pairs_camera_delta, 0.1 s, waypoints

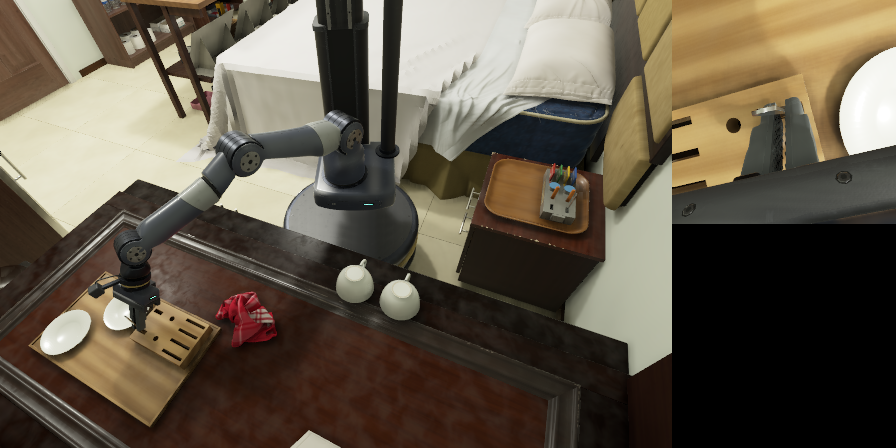R -511 260 911, -15 92 37, -90 -28 34, 6. Base. Camera 996, -8 -65 -75

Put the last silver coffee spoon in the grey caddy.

position x=-2 y=-33 z=-33 rotation rx=-0.2 ry=-0.4 rz=-0.3 grip=+1 | base forward=+0 left=+1 turn_left=+0.0
